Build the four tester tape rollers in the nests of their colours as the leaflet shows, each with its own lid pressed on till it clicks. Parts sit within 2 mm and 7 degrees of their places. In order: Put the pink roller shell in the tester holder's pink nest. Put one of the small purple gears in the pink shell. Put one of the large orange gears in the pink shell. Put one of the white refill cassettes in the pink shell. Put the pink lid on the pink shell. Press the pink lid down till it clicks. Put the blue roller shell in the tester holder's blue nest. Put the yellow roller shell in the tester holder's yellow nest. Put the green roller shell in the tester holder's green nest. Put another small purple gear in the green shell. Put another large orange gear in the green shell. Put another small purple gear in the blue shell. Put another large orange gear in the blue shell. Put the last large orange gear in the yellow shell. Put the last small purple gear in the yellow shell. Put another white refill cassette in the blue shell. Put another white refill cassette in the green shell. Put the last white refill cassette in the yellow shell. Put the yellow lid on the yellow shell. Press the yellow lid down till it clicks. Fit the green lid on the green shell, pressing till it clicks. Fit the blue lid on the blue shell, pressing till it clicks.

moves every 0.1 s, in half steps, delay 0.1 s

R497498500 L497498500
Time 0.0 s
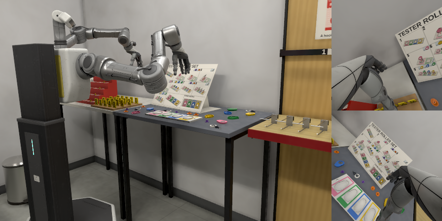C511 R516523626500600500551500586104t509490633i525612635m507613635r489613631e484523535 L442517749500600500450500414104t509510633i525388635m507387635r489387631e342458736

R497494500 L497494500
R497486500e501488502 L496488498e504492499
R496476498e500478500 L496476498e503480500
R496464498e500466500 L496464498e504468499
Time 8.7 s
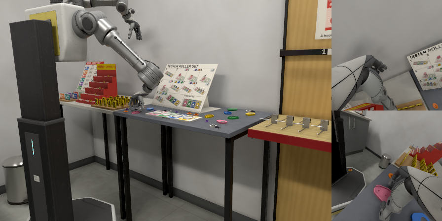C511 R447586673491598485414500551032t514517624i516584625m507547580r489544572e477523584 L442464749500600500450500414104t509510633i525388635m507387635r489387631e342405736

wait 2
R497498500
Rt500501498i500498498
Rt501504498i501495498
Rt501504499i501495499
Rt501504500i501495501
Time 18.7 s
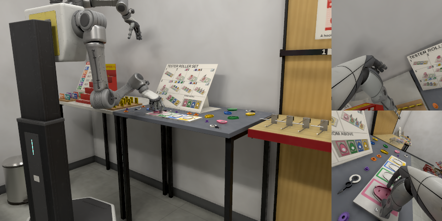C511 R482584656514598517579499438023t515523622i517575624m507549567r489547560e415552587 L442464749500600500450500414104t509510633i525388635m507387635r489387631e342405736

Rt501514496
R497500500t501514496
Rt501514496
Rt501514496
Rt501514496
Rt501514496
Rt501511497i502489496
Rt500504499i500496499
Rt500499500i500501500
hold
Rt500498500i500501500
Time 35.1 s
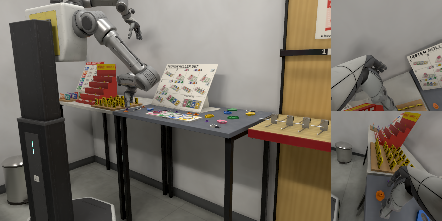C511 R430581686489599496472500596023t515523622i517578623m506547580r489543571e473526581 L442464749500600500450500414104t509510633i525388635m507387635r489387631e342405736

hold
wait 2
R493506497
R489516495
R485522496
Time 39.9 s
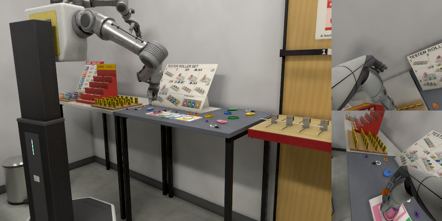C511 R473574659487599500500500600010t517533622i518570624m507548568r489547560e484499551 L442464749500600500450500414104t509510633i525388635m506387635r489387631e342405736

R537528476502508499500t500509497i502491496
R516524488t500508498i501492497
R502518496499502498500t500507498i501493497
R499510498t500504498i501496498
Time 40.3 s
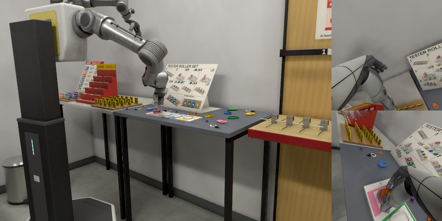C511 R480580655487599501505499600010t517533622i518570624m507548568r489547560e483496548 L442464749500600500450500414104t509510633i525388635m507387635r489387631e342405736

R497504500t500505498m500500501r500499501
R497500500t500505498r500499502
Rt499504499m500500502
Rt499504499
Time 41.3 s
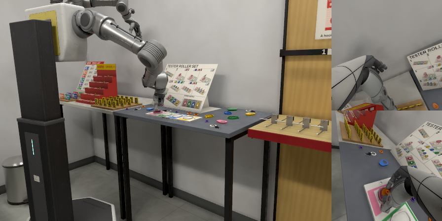C511 R481582655488599501505500600010t517533622i519570624m507548570r489546562e482498548 L442464749500600500450500414104t509510633i525388635m507387635r489387631e342405736

R497508500
R497506500
R497504500
hold
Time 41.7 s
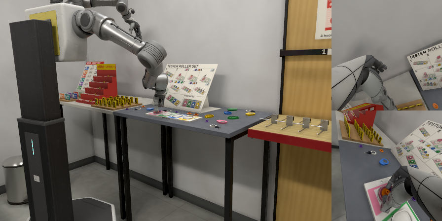C511 R481583655488599501505500600010t517533622i519570624m507548570r489546562e482499549 L442464749500600500450500414104t509510633i525388635m507387635r489387631e342405736

hold
Rt500504499i500496499
Rt500501500i500499500
R497498500t500499500i500501500
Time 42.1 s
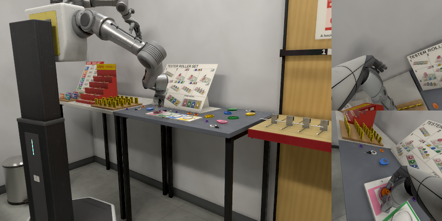C511 R481584655488599501505500600010t517533622i518570624m507548570r489546562e482499549 L442464749500600500450500414104t509510633i525388635m507387635r489387631e342405736

hold
Rt500498500i500501500
Ri500502500
Rt499496500i499504500
Rt499495500i499505500
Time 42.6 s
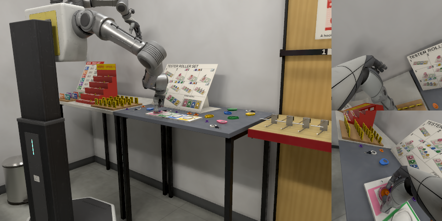C511 R481584655488599501505500600012t517532622i518571624m507548570r489546562e482499549 L442464749500600500450500414104t509510633i525388635m507387635r489387631e342405736

Rt499495500i499505500
Rt500497500i500504500
Ri500504500
Ri500503501
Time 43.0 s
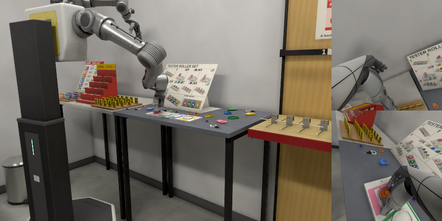C511 R481583655488599501505500600019t516527622i518576623m507548570r489546562e482499549 L442464749500600500450500414104t509510633i525388635m507387635r489387631e342405736

R497498500i499501500m500499510r500498509
R497496500t500504500i500496500m500499509r500498508
R497494500t501508499i501492499m500500503r500499503
R499488498t500510498i501490497m500500497r500500497
R499482498t499497501i499502501m500500502r500500502
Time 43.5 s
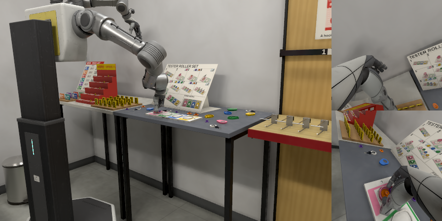C511 R481583655488599501505500600014t516530622i518573623m507547578r489544569e482499549 L442464749500600500450500414104t509510633i525388635m507387635r489387631e342405736

R504474499
R509470499t499493501m500499503
R512474499m500500501
R509480499
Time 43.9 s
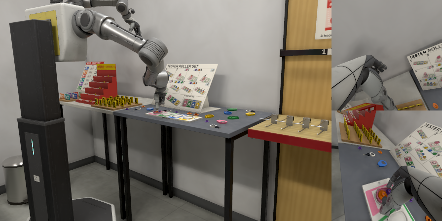C511 R482579655488599501505500600017t516528622i517574624m507547580r489544571e484495548 L442464749500600500450500414104t509510633i525388635m507387635r489387631e342405736

R504486499
R500492500
hold
hold
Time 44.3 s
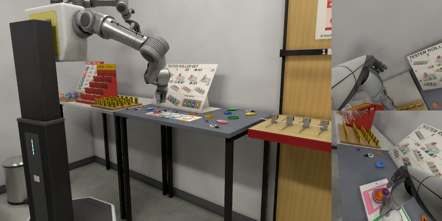C511 R484576655488599501505500600018t516527622i517575624m507547580r489544571e485492548 L442464749500600500450500414104t509510633i525388635m507387635r489387631e342405736

hold
R504496505t500496500i500503500
R512492516500500497500t499494500i499505500
R526490536499500496500
R539492551500500493500
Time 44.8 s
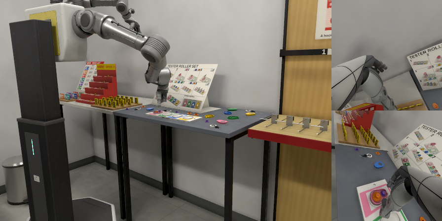C511 R486575657489599501505500600024t515523622i517579624m507547580r489544571e486492550 L442464749500600500450500414104t509510633i525388635m507387635r489387631e342405736

R552496566499500491500
R556504571499500488500
R548510564500500490500
R535518549500500493500
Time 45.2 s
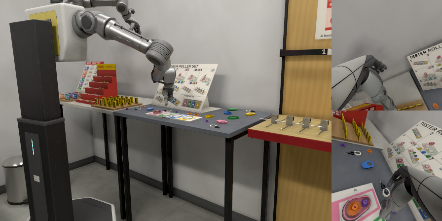C511 R497576671495600500505500600026t515521622i517580624m507547580r489544571e490496561 L442464749500600500450500414104t509510633i525388635m507387635r489387631e342405736

R521522529501500494500
R508520511
R501514502
R499508498
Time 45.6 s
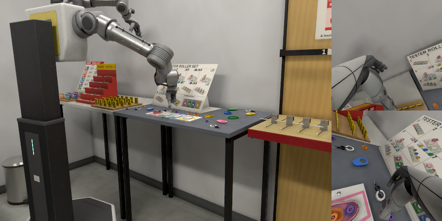C511 R501581677497600500505500600026t515521622i517580624m507547580r489544571e490500569 L442464749500600500450500414104t509510633i525388635m507387635r489387631e342405736

R497504500
hold
hold
hold
hold
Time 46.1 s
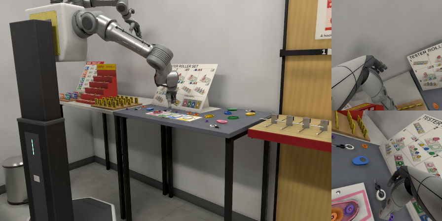C511 R502582677497600500505500600026t515521622i517580624m507547580r489544571e490501569 L442464749500600500450500414104t509510633i525388635m506387635r489387631e342405736

R492504499
R489510498
R486518501
R486520501
R490516500
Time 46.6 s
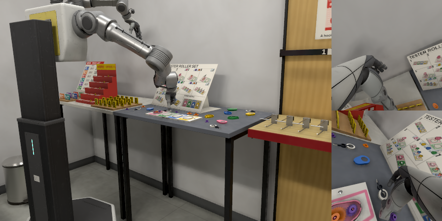C511 R500584677497600500505500600026t515521622i517580624m507547580r489544571e489503569 L442464749500600500450500414104t509510633i525388635m507387635r489387631e342405736

R494512499
hold
hold
hold
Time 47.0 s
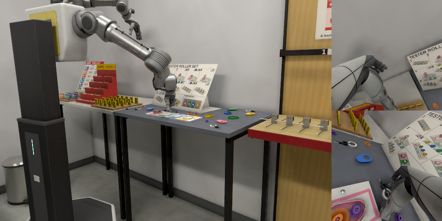C511 R499587677497600500505500600026t515521622i517580624m507547580r489544571e487506570 L442464749500600500450500414104t509510633i525388635m507387635r489387631e342405736

Rt500502500i500498500
Rt501505500i501495500
Ri501495500
Rt501504500i501495500
Rt501504500i501495500
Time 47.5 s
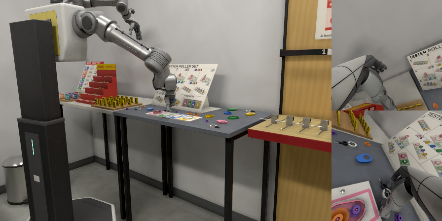C511 R499587677497600500505500600020t515525622i517576624m507547580r489544571e487506570 L442464749500600500450500414104t509510633i525388635m507387635r489387631e342405736

Rt500504500i500495500
Rt500504500i500495500
Rt500504500i500495500
Rt500501500i500498499
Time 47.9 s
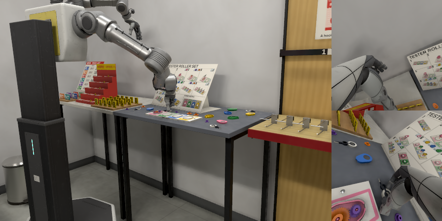C511 R499587677497600500505500600014t516529622i518570624m507547580r489544571e487506570 L442464749500600500450500414104t509510633i525388635m507387635r489387631e342405736

Rt500505499i501495498m500500498r500500498
Rt501509498i502491496m500500496r500500497
Rt500508498i501492497r500500497
Rt500505499i500495498m500500497r500500497
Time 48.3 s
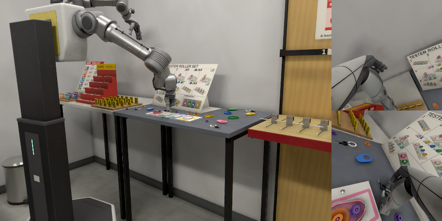C511 R499587677497600500505500600013t516529622i518570624m507547578r489544569e487506570 L442464749500600500450500414104t509510633i525388635m507387635r489387631e342405736

Rm500500497r500500497
Rt500505498i501495498m500500497r500500497
Rt500505498m500500497r500501497
R499496498t500505498m500500497r500501497
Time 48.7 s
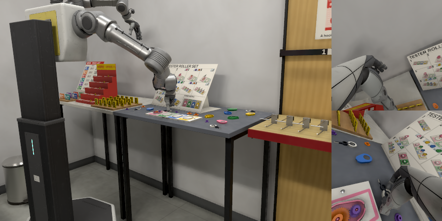C511 R499587677497600500505500600013t516529622i518570624m507547574r489544566e487506570 L442464749500600500450500414104t509510633i525388635m507387635r489387631e342405736

hold
R497494500t500505499m500501497r500501498
R496490501
R497484500
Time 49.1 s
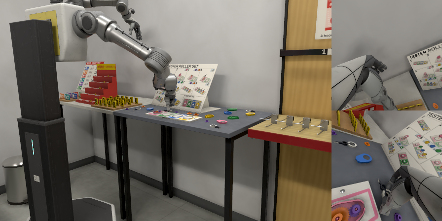C511 R499587677497600500505500600013t516529622i518569624m507547570r489545562e488505570 L442464749500600500450500414104t509510633i525388635m507387635r489387631e342405736

R497478500
R497476500
R497474500
R499480498
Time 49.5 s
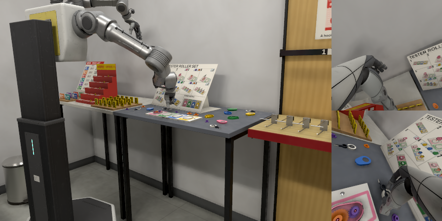C511 R499583677497600500505500600014t516529622i518569624m507548569r489546562e488504569 L442464749500600500450500414104t509510633i525388635m507387635r489387631e342405736

R499486498
R497492500
hold
hold
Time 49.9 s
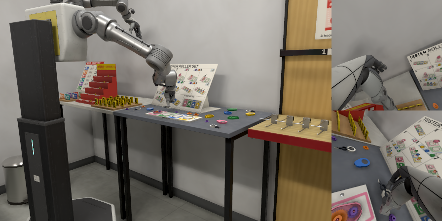C511 R499581677498600500505500600014t516529622i518569624m507548569r489546562e489502568 L442464749500600500450500414104t509510633i525388635m507387635r489387631e342405736

R497492500
R496486498
R495480496500504500500
R493478493500510500500
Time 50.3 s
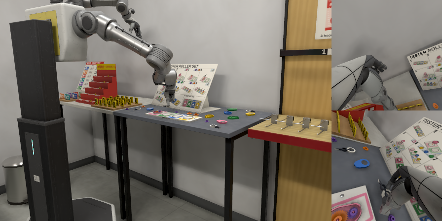C511 R499579676498600500505500600014t516529622i518569624m507548569r489546562e490501568 L442464749500600500450500414104t509510633i525388635m507387635r489387631e342405736

R489480491500520500500
R485484486499528498500
R481488484499532498500t501507498i501494498r500501499
R482490481500536500500t501508498i501493498
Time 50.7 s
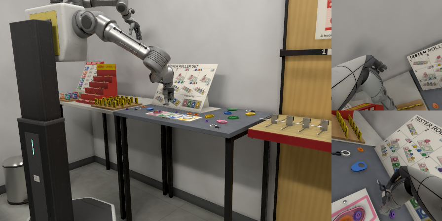C511 R497575674498600500520500598013t516529622i518569624m507548569r489546562e486504564 L442464749500600500450500414104t509510633i525388635m507387635r489387631e342405736

R480492482500538500500t501509498i501492497m500501499
R480494482500540500500t501510497i501491496
R479494481499542498500t501511497i502489496
R479494478499546498500t501512496i502488495
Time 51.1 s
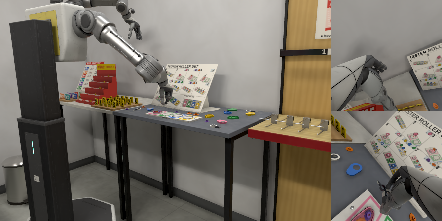C511 R494574671497600501546500589013t516530622i518569624m507549568r489547561e477514560 L442464749500600500450500414104t509510633i525388635m507387635r489387631e342405736

R476496478499550498500t501512497
R474498474499554498500t501512497
R472498475499556498500t501512497
R472498475499558498500t501512496
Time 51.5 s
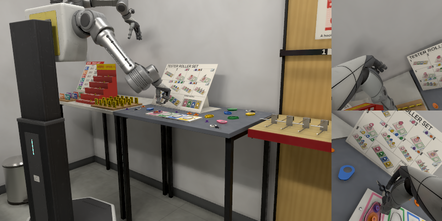C511 R490573666498600502575500566013t516530623i518569624m507549568r489547561e465526559 L442464749500600500450500414104t509510633i525388635m507387635r489387631e342405736

R472500475499562498500
R474502474497564500500e437554543
R472504475497566500500e440548551
R476506478497564500500
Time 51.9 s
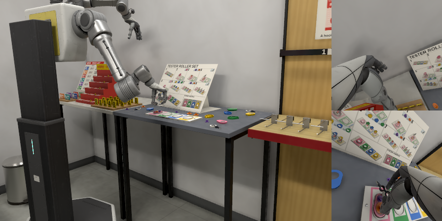C511 R485573660499600503596500527013t516530622i518569624m507549568r489547561e451537564 L442464749500600500450500414104t509510633i525388635m507387635r489387631e342405736

R479512481497554500500
R482518486497544500500
R487520492497528500500
R492522496499514498500
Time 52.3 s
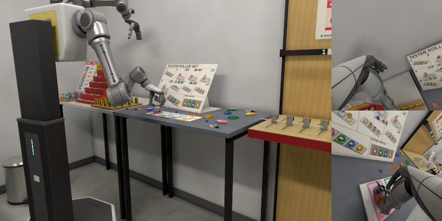C511 R482576656500600503600500491013t516530622i518569624m507549568r489547561e439545572 L442464749500600500450500414104t509510633i525388635m507387635r489387631e342405736

R494518499499506498500t501510497i502490496r500500499
R494512499t500506498i501493497
R497504500i501495498
Rr500500501
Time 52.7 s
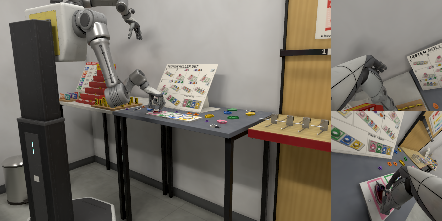C511 R481580656501600502599500487013t516530622i518569624m507549568r489547560e436546574 L442464749500600500450500414104t509510633i525388635m507387635r489387631e342405736

hold
hold
hold
R500498503500506500500
R499500506500510500500
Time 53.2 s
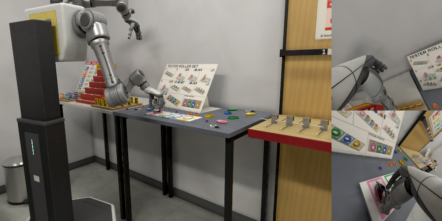C511 R481580656501600502599500487013t516530622i518570624m507549568r489547561e436546573 L442464749500600500450500414104t509510633i525388635m507387635r489387631e342405736

R498504504500508500500
R497508500
R499508498e507500503
R499506498e507498503
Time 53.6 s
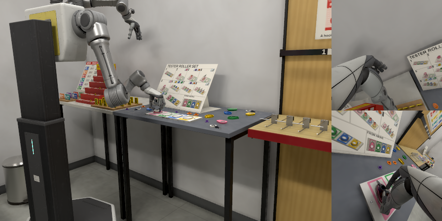C511 R482581657501600502598500482013t516530622i518570624m507549568r489547561e435547576 L442464749500600500450500414104t509510633i525388635m507387635r489387631e342405736

Re505500504
hold
Ri501494498
R497500500i501493497
Ri501494498
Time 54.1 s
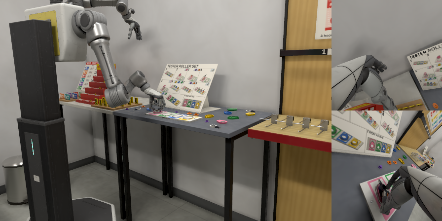C511 R482582657501600502598500482013t516530622i518570624m507549568r489547561e436547576 L442464749500600500450500414104t509510633i525388635m507387635r489387631e342405736

R497504500i501493497
R497506500t501508498i501492497
R497506500t501509498i501491497r500500499
Rt501511497i502490496
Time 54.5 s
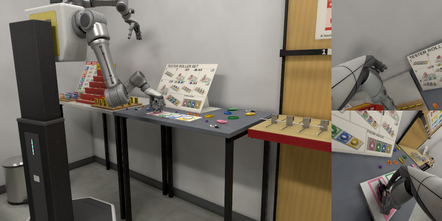C511 R482582657501600502598500482013t516529622i518569624m507549568r489547561e436547576 L442464749500600500450500414104t509510633i525388635m507387635r489387631e342405736

Rt501512497i502489496
Rt501512496i502488495
Rt501512496
R496502498500492500500t501512496
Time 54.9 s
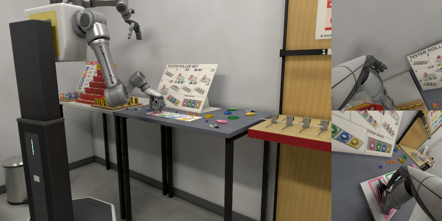C511 R482583657501600502598500482013t516529622i518569624m507549568r489547560e436547576 L442464749500600500450500414104t509510633i525388635m507387635r489387631e342405736

R496502498500486500500
R497502500500488500500
R497502500500498500500
R499502498500514500500
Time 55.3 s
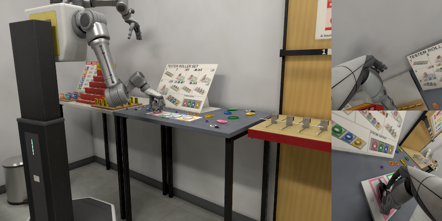C511 R482583657501600502599499488013t516530622i518569624m507549568r489547560e437546573 L442464749500600500450500414104t509510633i525388635m507387635r489387631e342405736

R499502498500528500500
R499502498500524500500
R497502500500508500500
R497502500500494500500
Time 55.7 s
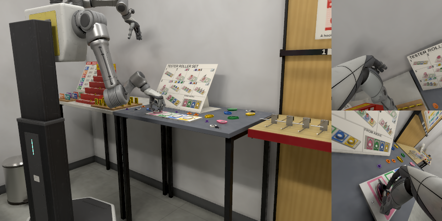C511 R482583657501600502597500475014t516529622i518569624m507549568r489547560e434548578 L442464749500600500450500414104t509510633i525388635m507387635r489387631e342405736

R497500500500486500500e517492486
R497500500500488500500
hold
hold
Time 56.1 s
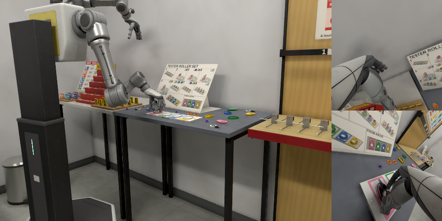C511 R482583657501600502598499481013t516530622i518569624m507549568r489547560e436547576 L442464749500600500450500414104t509510633i525388635m507387635r489387631e342405736

hold
hold
hold
Rt501509498i502491497
Rt500503499i500497499
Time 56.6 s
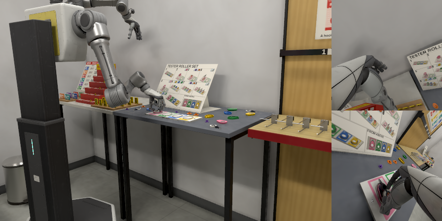C511 R482583657501600502598500482013t516530622i518570624m507549568r489547560e436547576 L442464749500600500450500414104t509510633i525388635m507387635r489387631e342405736

Rt500499500i500501500
hold
Rt500498500i500501500
R499498498i500502500
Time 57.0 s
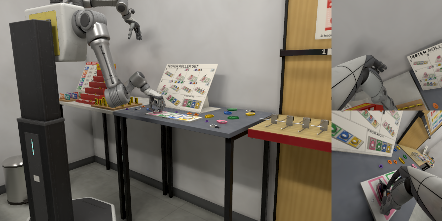C511 R482583657501600502598500482015t516529622i518570624m507549568r489547560e436547576 L442464749500600500450500414104t509510633i525388635m507387635r489387631e342405736

Rt499497500i499503500
Rt499494500i499507500m500499504r500498504
Rt499495501m500499506r500497507
Rt500498501m500500506r500498508
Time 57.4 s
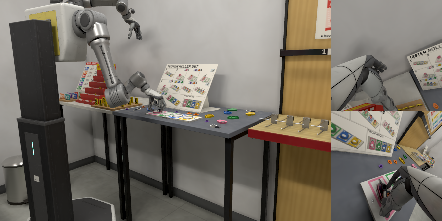C511 R482583657501600502598500482020t516526622i517574624m507549569r489546561e436547575 L442464749500600500450500414104t509510633i525388635m507387635r489387631e342405736

Rm500500506r500499506
Rm500499505r500500504
Rm500499505
R497496500
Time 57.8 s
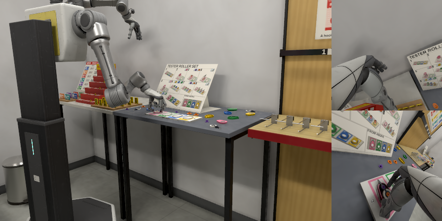C511 R482583657501600502598500482023t515523623i517578624m507547578r489544570e436547575 L442464749500600500450500414104t509510633i525388635m507387635r489387631e342405736

R497492500r500500501
R497488500
R498482497
R497478492
